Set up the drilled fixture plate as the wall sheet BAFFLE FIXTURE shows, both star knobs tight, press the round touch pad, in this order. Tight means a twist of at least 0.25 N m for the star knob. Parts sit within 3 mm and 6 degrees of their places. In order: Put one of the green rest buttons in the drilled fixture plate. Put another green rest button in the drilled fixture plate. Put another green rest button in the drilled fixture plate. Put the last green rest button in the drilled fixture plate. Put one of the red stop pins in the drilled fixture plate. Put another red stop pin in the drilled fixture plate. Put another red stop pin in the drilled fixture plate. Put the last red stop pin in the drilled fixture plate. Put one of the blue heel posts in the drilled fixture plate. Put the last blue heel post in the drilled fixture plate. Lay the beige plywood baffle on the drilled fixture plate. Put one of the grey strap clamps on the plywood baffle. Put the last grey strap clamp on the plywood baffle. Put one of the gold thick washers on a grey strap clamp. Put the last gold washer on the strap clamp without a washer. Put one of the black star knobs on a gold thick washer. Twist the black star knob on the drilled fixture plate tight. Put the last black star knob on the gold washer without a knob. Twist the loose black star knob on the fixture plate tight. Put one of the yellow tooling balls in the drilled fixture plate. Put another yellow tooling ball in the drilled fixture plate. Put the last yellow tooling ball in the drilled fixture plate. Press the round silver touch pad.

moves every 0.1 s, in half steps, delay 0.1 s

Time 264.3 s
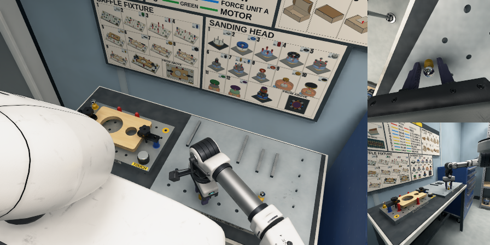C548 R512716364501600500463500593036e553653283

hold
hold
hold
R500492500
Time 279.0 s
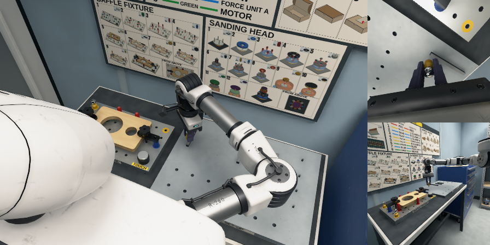C548 R501702416500600500464500593019e548648336

R428506566
R436508558
R445510549
R459516539
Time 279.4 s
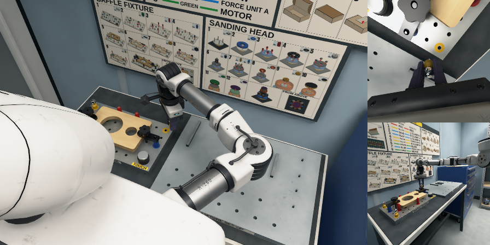C548 R487704429500600500463500593019e539648353

R471522527
R486522514
R496518506
R500510500
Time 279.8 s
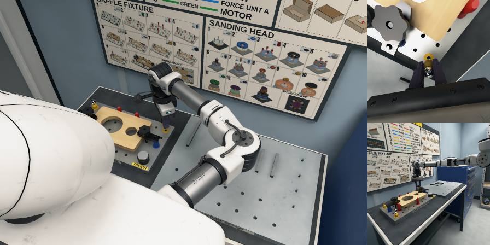C548 R481707434501600500463500593019e533649360

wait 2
R500500500
hold
R500502500
R502506500
R502508500
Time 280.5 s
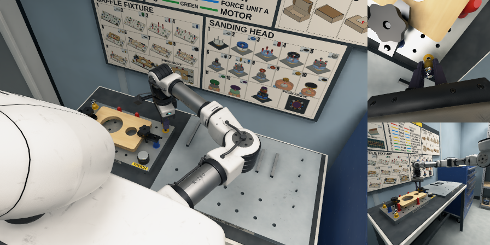C548 R481709434500600500463500593019e534650360

R500510502
R500512502
R500512500
R500510500
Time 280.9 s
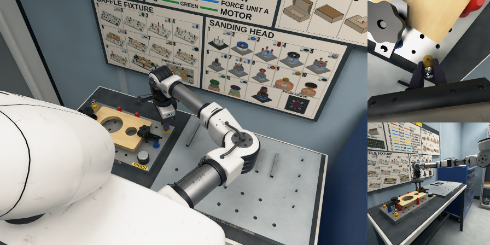C548 R481711435500600500463500593019e533651360

R500512500
R500512502
R502512502
R502512502
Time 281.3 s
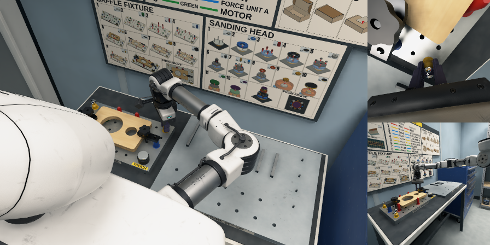C548 R482713434500600500463500593019e533652360

hold
hold
R500500500500500500500
hold
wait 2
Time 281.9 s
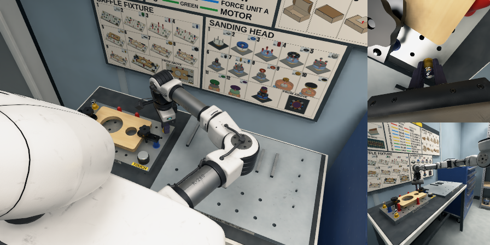C548 R482715434500600500463500593019e533653360

hold
R500500500500500500515
hold
hold
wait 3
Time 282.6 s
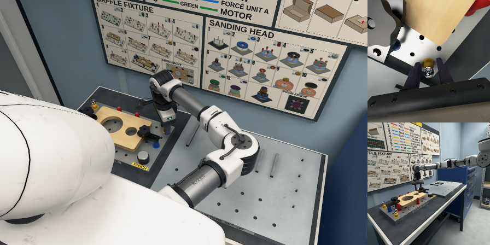C548 R482715434500600500463500593034e533653360

R500492500
R500480500
R500456500
R500432498
R492416484
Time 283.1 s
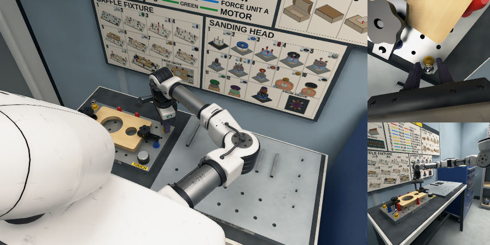C548 R482711434500600500463500593034e533651360

R477414461
R462432435500500500466
R454460415
R451486403
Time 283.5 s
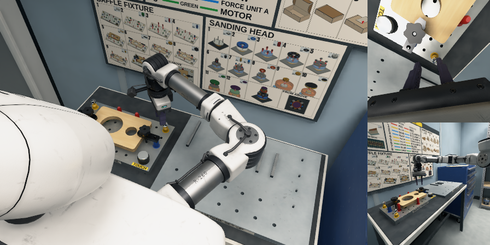C548 R478695429500600500463500593034e535642358

R453504401e517504476
R458520411e514514482
R464536429e508522490
R473546453
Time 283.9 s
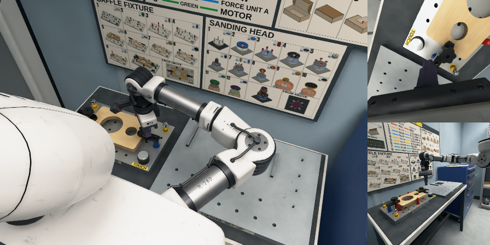C548 R468694407501600501463499593000e539642352

R483550474
R492542488
R498530496
R500518500
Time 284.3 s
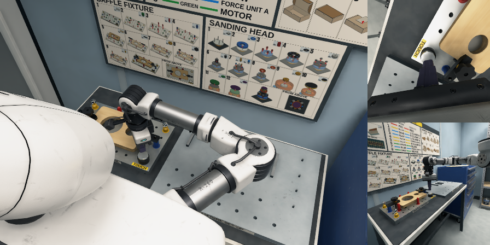C548 R464703401500600500463500593000e540647352

hold
R500502500
hold
hold
R500506500
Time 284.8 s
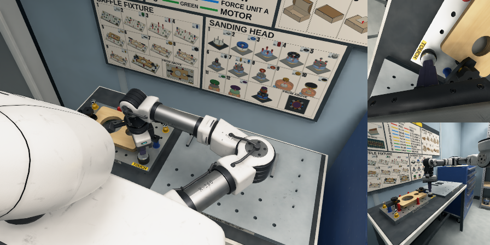C548 R464705401500600500463500593000e540648352

R500514500
R500516502
R500514502
R500510500
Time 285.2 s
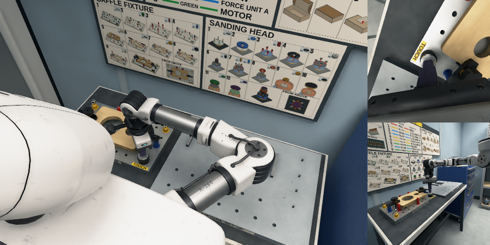C548 R464708401500600500463500593000e540649352

R500508498
R500506498
R500502498
R498490498
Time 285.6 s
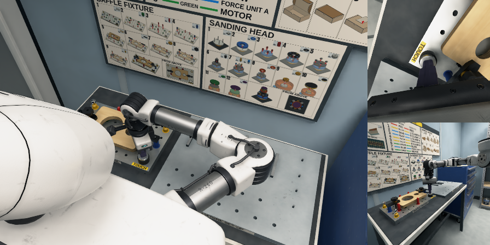C548 R464709401500600500463500593000e540650352

R498474498500500500540
R500450498500500500540
R502430498500500500540
R498418492500500500540
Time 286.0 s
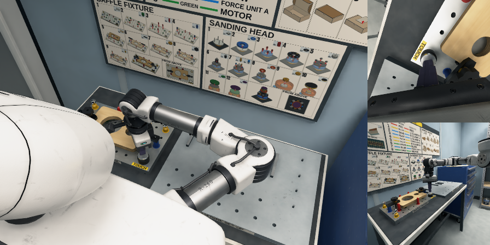C548 R463704400500600500463500593000e540647352

R494416484500500500540e496460500
R489426474498500500540e496466500
R485442464498500500540e498472498
R485462462500500500540e500480496
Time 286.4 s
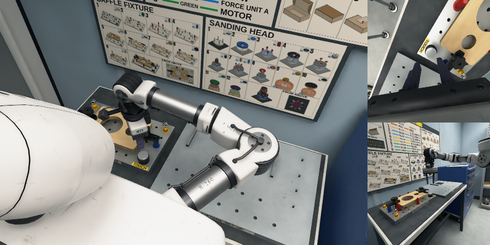C548 R462687397500600500463500593043e540638351

R485478464500500500540e498486498
R487490470500500500538e498496500
R489496480e500498500
R496500490
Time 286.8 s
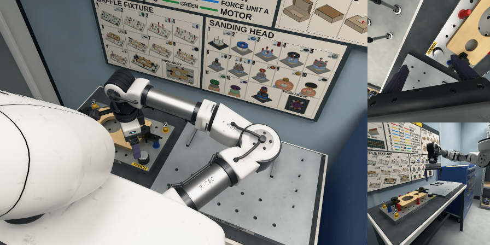C548 R459681390500600501463500593101e540635351

hold
R500500500
hold
hold
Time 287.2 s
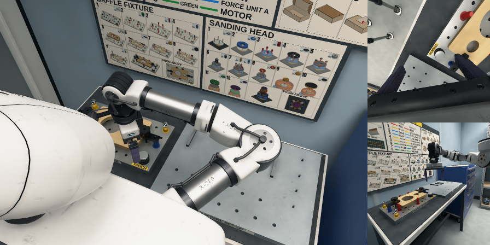C548 R459681389500600501463500593110e540635351

hold
hold
hold
hold
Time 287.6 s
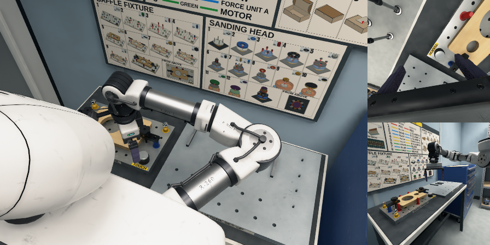C548 R458681389500600501463500593110e540635351

hold
hold
hold
hold
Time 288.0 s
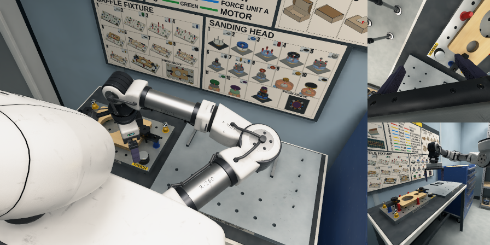C548 R458681389500600501463500593110e540635351

done
